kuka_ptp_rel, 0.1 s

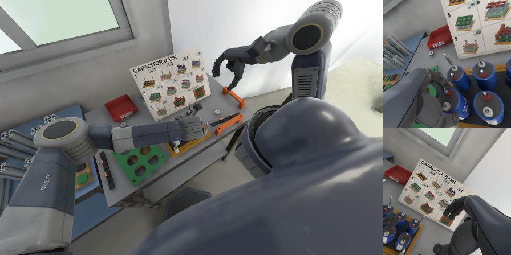R joints 90 69 -34 124 89 -103 23, 347 -341 343, 15 15 -98, 99 0 15, 57, tips 15 11 124, 24 83 125, 6 83 125, -10 40 66, -21 39 59. L joints -20 80 -99 85 50 -103 137, 383 -133 102, 7 -11 -99, -87 -48 -1, 42, tips 16 -17 124, 24 -75 125, 5 -74 125, -10 -43 56, -22 -42 51. Torso joints 630. Base. Head -33 57. Camera 91 -41 627, 45 -30 -84, -55 -83 0

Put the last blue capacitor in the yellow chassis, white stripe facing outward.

R: GRIP(57.2)
L: PTP_REL {A1 0.08, A2 -0.29, A3 -0.26, A4 -0.02, A5 -0.30, A6 0.37, A7 -0.21}
L: GRIP(27.9)
